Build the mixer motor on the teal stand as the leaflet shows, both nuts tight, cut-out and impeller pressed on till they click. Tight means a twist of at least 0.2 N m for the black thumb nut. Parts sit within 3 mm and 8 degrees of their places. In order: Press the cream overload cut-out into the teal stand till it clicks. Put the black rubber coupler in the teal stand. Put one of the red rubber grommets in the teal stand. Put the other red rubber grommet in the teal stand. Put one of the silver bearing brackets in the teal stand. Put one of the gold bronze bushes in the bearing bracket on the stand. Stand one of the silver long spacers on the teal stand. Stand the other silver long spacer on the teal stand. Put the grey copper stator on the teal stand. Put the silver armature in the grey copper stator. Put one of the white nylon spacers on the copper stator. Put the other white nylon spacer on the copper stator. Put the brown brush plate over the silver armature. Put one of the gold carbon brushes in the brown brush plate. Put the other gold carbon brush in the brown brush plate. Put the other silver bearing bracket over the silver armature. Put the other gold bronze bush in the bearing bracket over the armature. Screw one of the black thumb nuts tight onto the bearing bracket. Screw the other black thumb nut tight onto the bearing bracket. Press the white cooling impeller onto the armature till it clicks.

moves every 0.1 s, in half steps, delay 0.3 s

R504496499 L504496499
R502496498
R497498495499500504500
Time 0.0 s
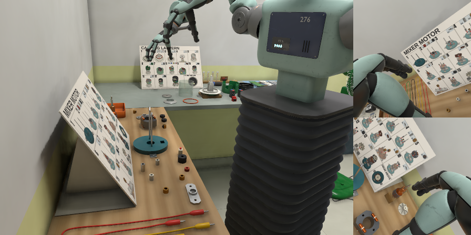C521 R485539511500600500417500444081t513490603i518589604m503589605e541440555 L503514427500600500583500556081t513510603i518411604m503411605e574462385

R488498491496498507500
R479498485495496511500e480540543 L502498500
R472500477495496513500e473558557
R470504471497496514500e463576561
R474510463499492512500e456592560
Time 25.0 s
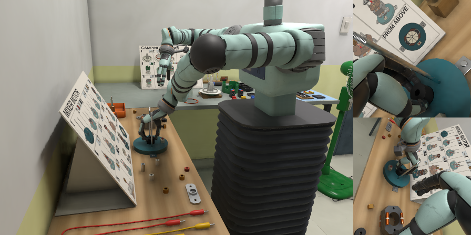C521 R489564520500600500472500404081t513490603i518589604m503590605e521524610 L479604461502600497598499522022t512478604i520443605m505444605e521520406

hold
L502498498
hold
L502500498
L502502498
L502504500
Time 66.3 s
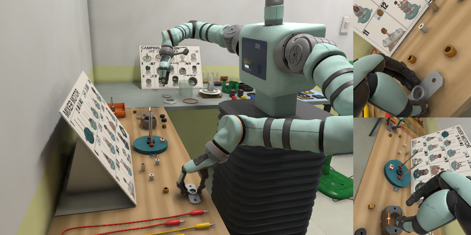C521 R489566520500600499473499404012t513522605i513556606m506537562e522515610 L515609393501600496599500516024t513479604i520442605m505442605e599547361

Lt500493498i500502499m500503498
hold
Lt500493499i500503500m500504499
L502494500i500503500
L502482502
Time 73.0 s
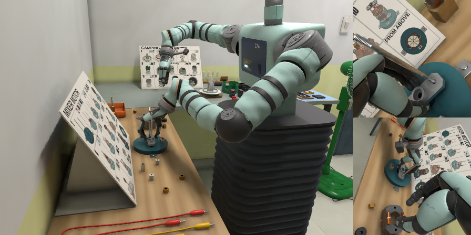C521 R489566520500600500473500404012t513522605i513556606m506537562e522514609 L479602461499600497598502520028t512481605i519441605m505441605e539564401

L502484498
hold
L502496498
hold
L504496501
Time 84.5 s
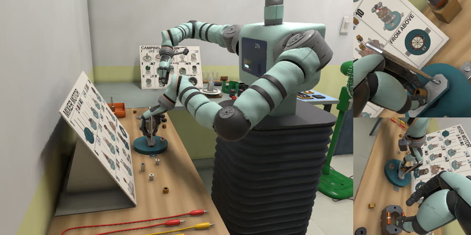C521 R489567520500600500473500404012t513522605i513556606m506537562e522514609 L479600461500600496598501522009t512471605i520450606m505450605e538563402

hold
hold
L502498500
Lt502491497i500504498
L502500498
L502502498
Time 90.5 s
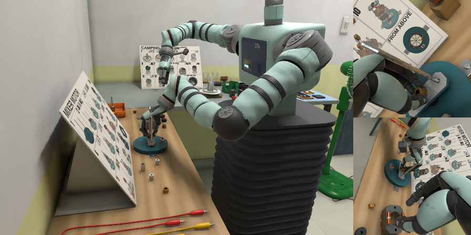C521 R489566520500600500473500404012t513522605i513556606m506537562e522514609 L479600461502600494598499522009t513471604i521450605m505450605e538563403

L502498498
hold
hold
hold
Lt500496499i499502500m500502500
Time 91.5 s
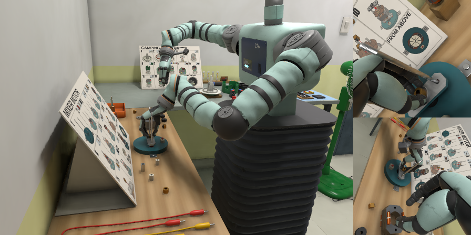C521 R489566520500600500473500404012t513522605i513556606m506537562e522514609 L479600461502600494598499522010t513472604i521449606m505449606e538563403

Lm500497500
Li500498500
L502492498t500502500
L502482498i499499500
L502474498
L502472498
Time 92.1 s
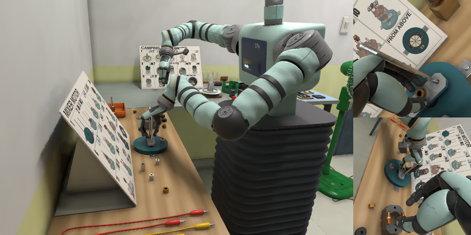C521 R489566520500600500473500404012t513522605i513556606m506537562e522514609 L479600461502600494598499522017t513475604i521446605m505445605e538563403

L502478498
L502488498
hold
hold
L502482498e492488498
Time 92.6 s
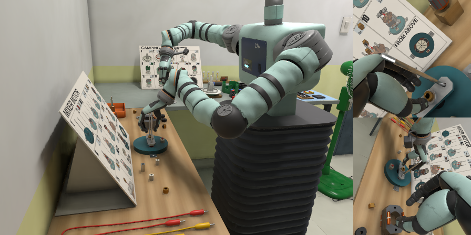C521 R489566520500600500473500404012t513522605i513556606m506537562e522514609 L479596461502600494598499522019t513477604i520445605m505444605e537562403

L502470498
L502478498
hold
hold
hold
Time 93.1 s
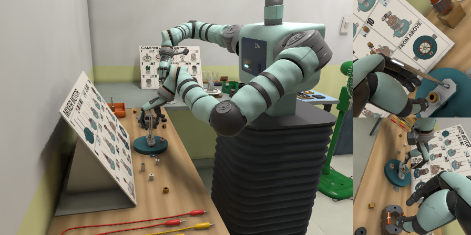C521 R489566520500600500473500404012t513522605i513556606m506537562e522514609 L479592461502600494598499522020t513477604i520445605m505444605e536560403

Lt500501501i500498501m500501500
Lt499508502i499490502m499506497
Lt499520502i497478502m499516481
Lt500528499i496472499m499517468
Lt501526497i496476496m501512467
Li496487496m501505478
hold
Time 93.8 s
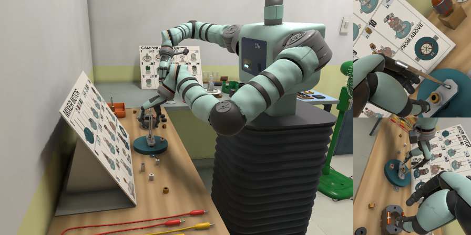C521 R489566520500600500473500404012t513522605i513556606m506537562e522514609 L479591461502600494598499522028t512484606i519435608m504452600e535560403

Li498496498m500501495
Lm500499496
hold
L502492498
L502478498
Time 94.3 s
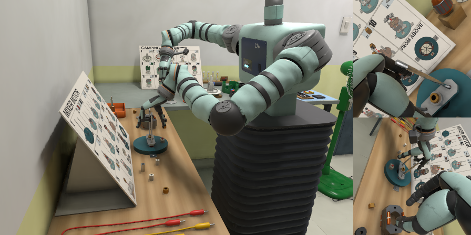C521 R489566520500600500473500404012t513522605i513556606m506537562e522514609 L479591461502600494598499522057t513510603i514415605m505465566e535560403

L502460498
L503440497500502500500
L503432488502506498500t500493501i500503500
L502458472507514497500t500487501i500509500
L502490457511522498500t500485501i500511500
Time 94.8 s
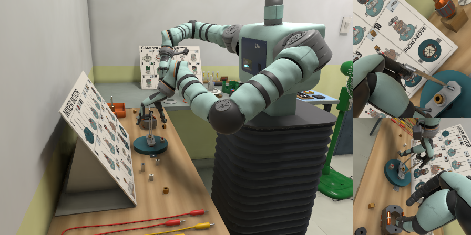C521 R489566520500600500473500404012t513522605i513556606m506537562e522514609 L479587461502600494598499522059t513510603i513415605m505463563e534558403

L502514445515528497500t499487500
L501526441517532498500t499488500i499508499
L501528441517532498500t500487500i500511500
L501530441515532497500t500488500i500512500
L501530441515532497500t500501500i500503500
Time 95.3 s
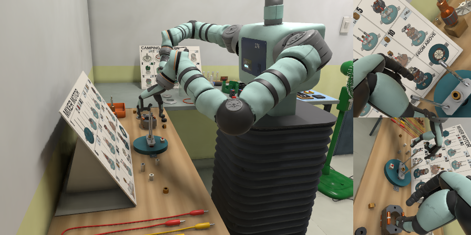C521 R489567520500600500473500404012t513522605i513556606m506537562e522514609 L479580453504600501600496505038t513496605i513426606m505463563e540556392

L501530441517532498500t500496499i500505499m500500499
L501530441517532498500t500500499i500503500m501500500
L501530441515532497500t500496500i500505500m501500500
L499530440515532497500t500501500i500499500m500500501
L499528442515532497500t500496500i500504499m499500499
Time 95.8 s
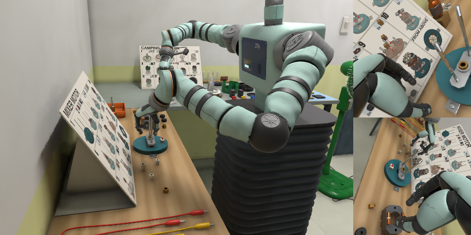C521 R489566520500600500473500404012t513522605i513556606m506537562e522514609 L479589437510598515596495474023t513485605i513437605m505463562e555559380

L501524451515528499500t500498500i500501500m499500500
L501520459510522500500i500502500
L502514472506516499500t500495499i500505499m500500498
L502506484504510499500t500499500i499500500m500500501
L501500494t500497500i500502500m501500500
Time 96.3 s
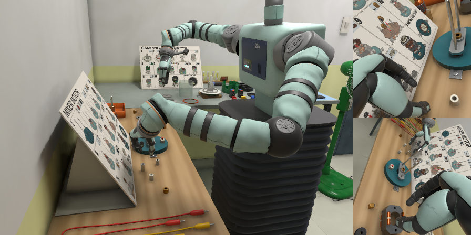C521 R489566520500600500473500404012t513522605i513556606m506537562e522514609 L479597421518595526584498446016t513481604i513441605m505463562e560560377

Lt500502501i500498501m500500501
hold
hold
L496516509t500497500i500503500
L491534514t500495499i500504499
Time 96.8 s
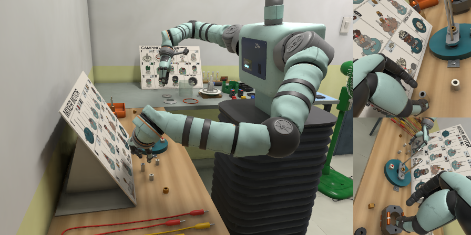C521 R489566520500600500473500404012t513522605i513556606m506537562e522514609 L479600417521594528580500439013t513478604i513443605m506464562e559561378

R502498500 L493536511t500497500i500502500
L499530504t500497499i500503499
L502516500t500496499i500504499m500500498
Lt500499500i500501500m500500501
Lt500497499i500503499m500500499
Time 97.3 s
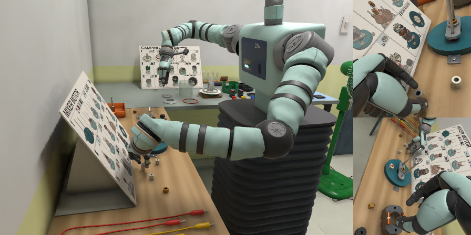C521 R489567520500600500473500404012t513522605i513556606m506537562e522514609 L477607419521594528580500439010t513476604i513444605m505464562e557563381

Lt500501501i500499501m500500501
Lt500498501i500502501
hold
Lt500496500i500504500
Lt500495500i501506500
Lt500494500i501506500
Lt500496499i500504499
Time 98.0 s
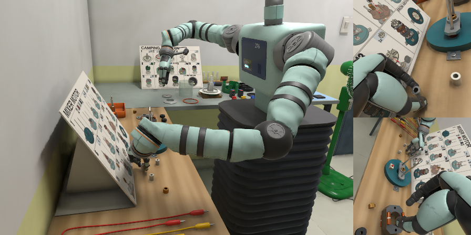C521 R489567520500600500473500404012t513522605i513556606m506537562e522514609 L477608419521594527580500439005t513473605i513447606m505464562e557564382

Lt500494497i500506497m500500498
Lt500495497m500500497
hold
Lm500500497
hold
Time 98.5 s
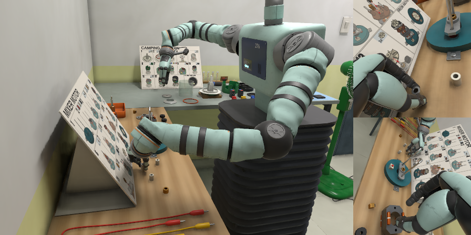C521 R489566520500600500473500404012t513522605i513556606m506537562e522514609 L477608419521594527580500439002t513471605i513450606m505464562e557564382

hold
L502488500t501494499i500504499m500500498
L502478500
L502462500
L502448500
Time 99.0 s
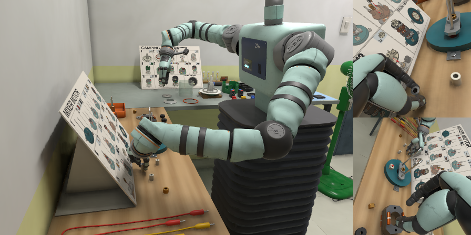C521 R489566520500600500473500404012t513522605i513556606m506537562e522514609 L477608419521594527580500439002t512472604i513451605m505463558e557564382

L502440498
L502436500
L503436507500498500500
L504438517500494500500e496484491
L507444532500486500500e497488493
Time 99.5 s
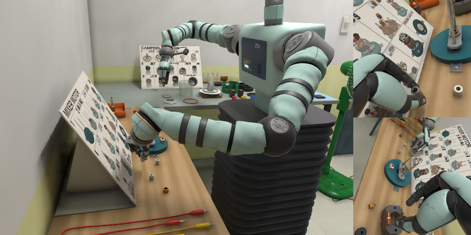C521 R489566520500600500473500404012t513522605i513556606m506537562e522514609 L477599419521594527580500440002t512471604i513450605m505463556e557560379

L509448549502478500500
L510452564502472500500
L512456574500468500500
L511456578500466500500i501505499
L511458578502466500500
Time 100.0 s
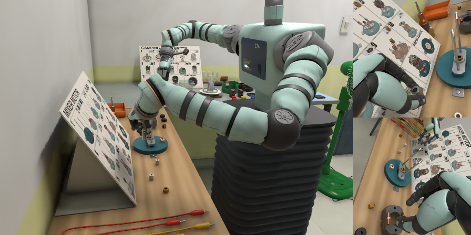C521 R489566520500600500473500404012t513522605i513556606m506537562e522514609 L478582426517594529586500449002t512471604i513450605m505463556e557554375

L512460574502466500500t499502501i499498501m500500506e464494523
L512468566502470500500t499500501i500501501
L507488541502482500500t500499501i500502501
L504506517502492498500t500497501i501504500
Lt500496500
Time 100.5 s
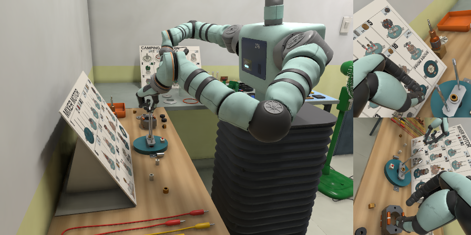C521 R489567520500600500473500404012t513522605i513556606m506537562e522514609 L480571448507594533598500478000t513467603i514455605m505464557e551551378

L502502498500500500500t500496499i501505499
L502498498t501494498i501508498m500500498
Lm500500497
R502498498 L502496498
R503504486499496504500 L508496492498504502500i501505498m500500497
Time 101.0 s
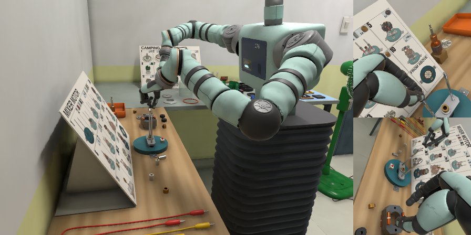C521 R489567520500600500473500404012t513522605i513556606m506537562e522514609 L481571453504594534599500487000t513465605i514456606m505463562e548552380

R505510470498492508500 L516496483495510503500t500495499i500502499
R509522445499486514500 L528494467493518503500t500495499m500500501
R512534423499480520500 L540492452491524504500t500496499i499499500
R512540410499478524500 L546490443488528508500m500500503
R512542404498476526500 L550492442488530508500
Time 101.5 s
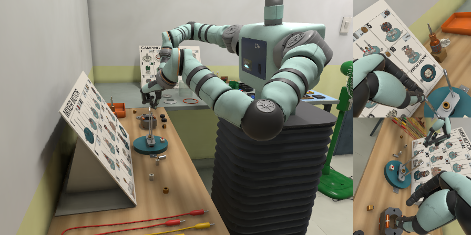C521 R489568517497600499476499403012t513522605i513556606m506537562e520517608 L482570451504595532599501483000t512467605i515459605m505463558e550551379

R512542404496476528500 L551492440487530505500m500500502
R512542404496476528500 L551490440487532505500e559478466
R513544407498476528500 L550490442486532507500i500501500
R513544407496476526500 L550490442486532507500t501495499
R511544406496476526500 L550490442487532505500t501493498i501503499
